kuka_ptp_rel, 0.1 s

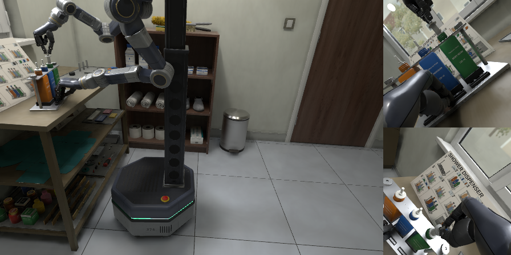R joints 25 63 -67 102 41 -84 36, 513 -27 988, 4 1 -100, 91 42 4, 0, tips 15 35 125, 17 51 125, 6 44 68, -10 41 60, -22 40 55. L joints 29 -28 -44 98 -86 -14 71, 438 51 790, 58 -2 -82, -82 2 -58, 0, tips 11 -48 121, 21 -48 125, 4 -53 127, -12 -47 121, -28 -49 110. Torso joints 577. Base. Camera -144 1173 1199, -5 -89 -45, -100 3 5

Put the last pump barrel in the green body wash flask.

R: PTP_REL {A1 0.41, A2 -1.14, A3 -0.84, A4 -0.10, A5 -1.02, A6 0.94, A7 -0.19}
R: GRIP(0.2)
